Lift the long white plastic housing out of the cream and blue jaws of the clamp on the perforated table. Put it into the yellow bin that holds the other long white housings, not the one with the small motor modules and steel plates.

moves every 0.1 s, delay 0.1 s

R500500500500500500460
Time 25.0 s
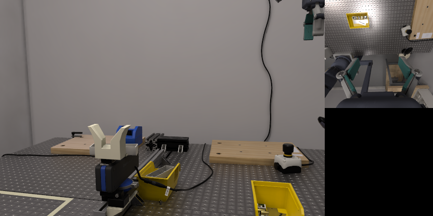C507 R606478458500600500524500597096e628435388

R495502499500500500460
R488505497500499501460
R477510494500499503500
R465515491501499504460
R457518488501498504460
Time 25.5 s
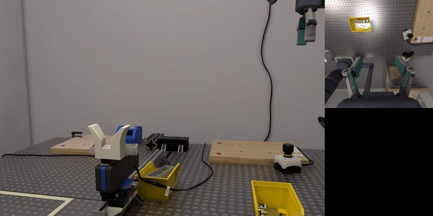C507 R596483456497600500522500597075e627435387

R453518487501498505460
R452519488501498505460
R453519488501498505460
R453519488501498505467
R453519488501498506500
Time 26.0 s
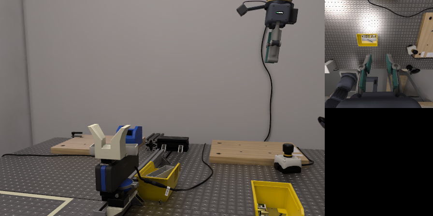C507 R570493449488599502518500598029e621436388

R453520488501499506500
R453519488501499505500
R452519487501498505500
R453519488501498506500
R453519488501498506500
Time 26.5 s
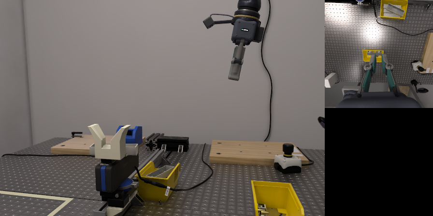C507 R541505441478597503515501599014e612439391

R453519488501498505500
R452519488501498505500
R452519488501498506500
R453519489501498506500
R453519489501498506500
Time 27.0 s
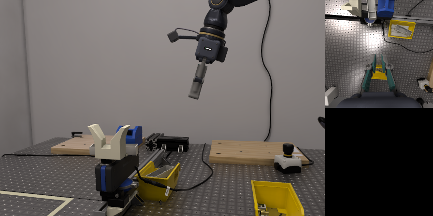C507 R517515434470595503512501599014e597447395

R453520490501498505500
R452520491501498505500
R453520494501498505500
R456520497501499505500
R463518499501499504500
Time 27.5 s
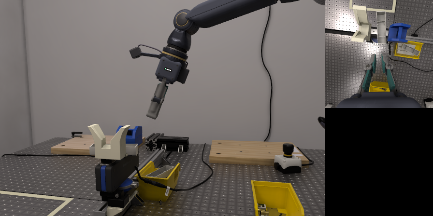C507 R491527429462592503508500600014e580462397

R470515500501499503500
R477512502501499503500
R483509502
R488505502500500502500
R493503502
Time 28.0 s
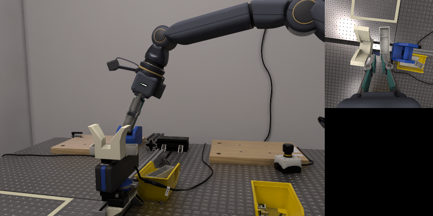C507 R479533429458591503507500600014e572475399

R496502501
hold
hold
R499501501
R497504502
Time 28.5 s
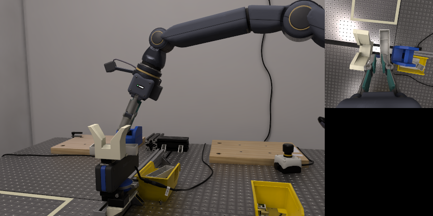C507 R478533430458591503507500600014e571477399

R495508502500500501500
R491512502
R489514502500501501500
R491516502
R493514502
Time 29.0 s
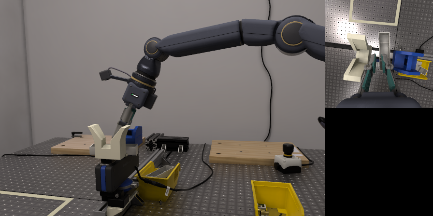C507 R474540431457590503508500600014e567485400

R495513501
R496512500
R497509500
R498506500
R499503500
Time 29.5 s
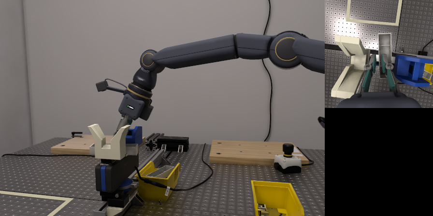C507 R472546431457590503508500600014e565491400

hold
hold
R500500500500500500486
hold
hold
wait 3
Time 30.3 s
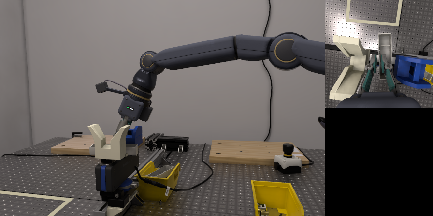C507 R472546431457590503508500600004e565491400

hold
hold
hold
hold
R501498500
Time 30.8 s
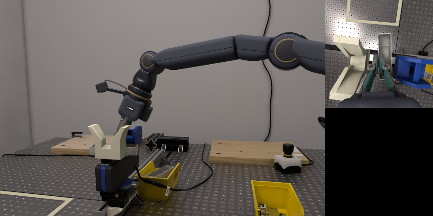C507 R472546431457590503508500600001e565491400

R503493499
R506486499
R509478499
R511473498
R511472498
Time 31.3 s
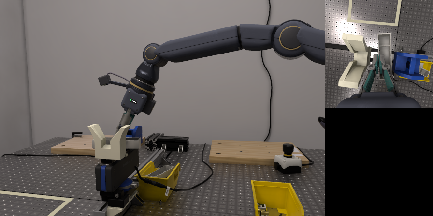C507 R475538430456590503508500600001e569480400

R513474501500502500500
R515475506500506501500
R515481513499510502500
R514491519498514502500
R513499523497517502500
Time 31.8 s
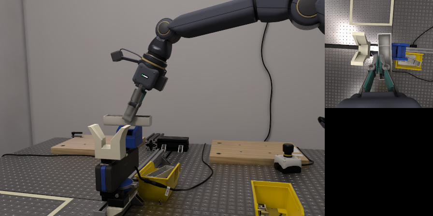C507 R482526434455589508519501598001e576468399

R512502525497518502500
R512502525498518502500
R512501524499518502500
R512502524498518502500
R511503524498518502500
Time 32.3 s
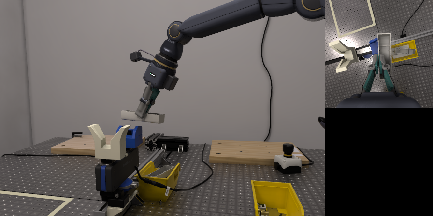C507 R489527448456588519552507585001e578466400

R511505524498518502500
R511506523498518503500
R510508522498518503500
R509510521498518502500
R508513521498518502500
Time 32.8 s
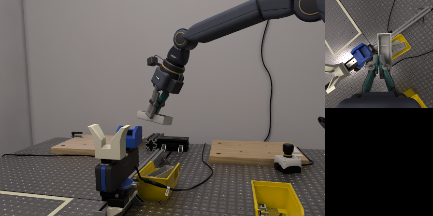C507 R495530461460587530577514562001e577469401

R507518520498518502500
R506521519499518502500
R504525517499518503500
R502529515498517503500
R501531513498516502500
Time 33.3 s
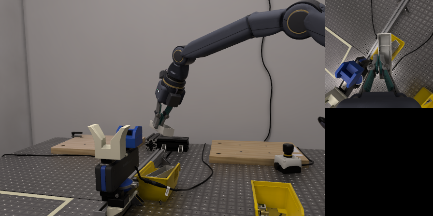C507 R498542472469587539593520531001e571479403

R501529512498515502500
R500525510499512502500
R500519507499509501500
R500514505499507501500
R500510503500505501500
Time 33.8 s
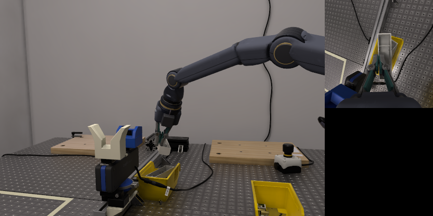C507 R498556477476587542597523507001e568491406

R500506502500503501500
R500503502
R500501501500501500500
R500501500
hold
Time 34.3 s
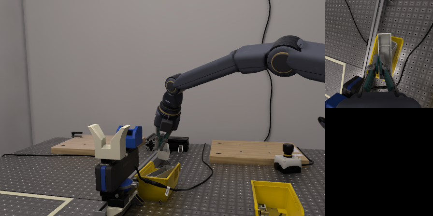C507 R498558478477587543597524503001e567493406

hold
hold
R499505500
R498512500
R496518501
R495521501
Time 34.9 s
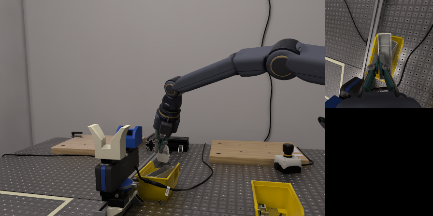C507 R498562478477587543597524503001e566497407

R497521501
R498518501
R499513500
R499507500
R500503500
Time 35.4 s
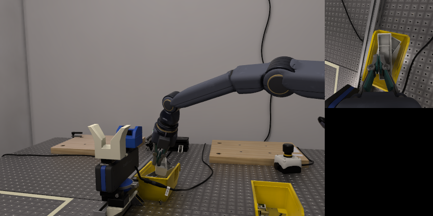C507 R496571478477587543597524503001e566504408

R500501500
hold
hold
R500500500500501500514
R500500500500501500511
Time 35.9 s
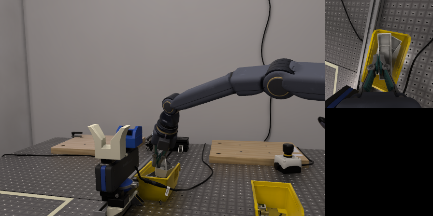C507 R496572478477587544597524502001e566505408

hold
hold
hold
hold
hold
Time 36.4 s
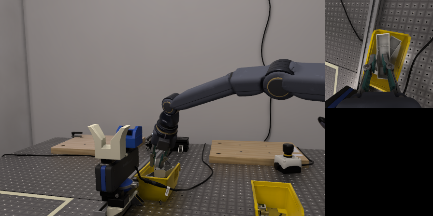C507 R496572478478587544597524502017e566505408

R501497499
R501493499
R501487498
R503483497
R507477496
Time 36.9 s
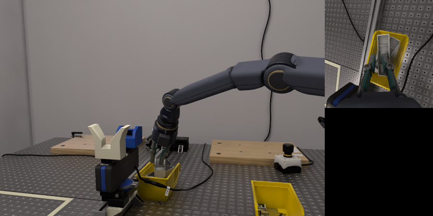C507 R498565477477587544597524502017e566499406

R511473497
R515470497
R517470497
R515474498
R512480499
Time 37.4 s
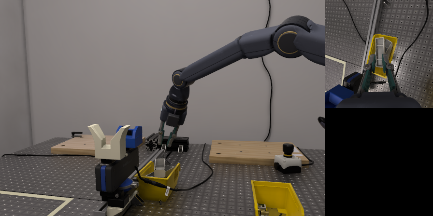C507 R505551476477587544597525502017e570480402

R508487499
R505492500
hold
R501499500
hold
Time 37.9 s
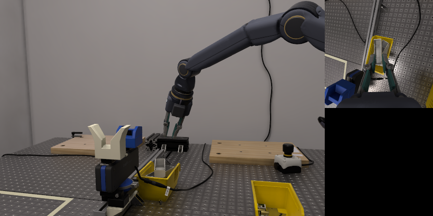C507 R507547476477587544597524502017e571476401

hold
hold
hold
hold
hold
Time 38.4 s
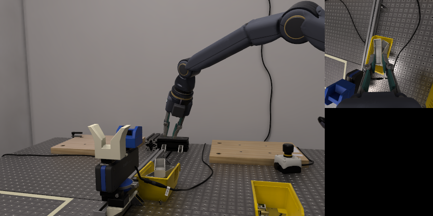C507 R507547476477587544597524502017e571476401

hold
hold
hold
hold
hold
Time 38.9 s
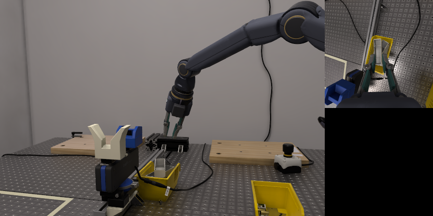C507 R507547476477587544597524502017e571476401

done
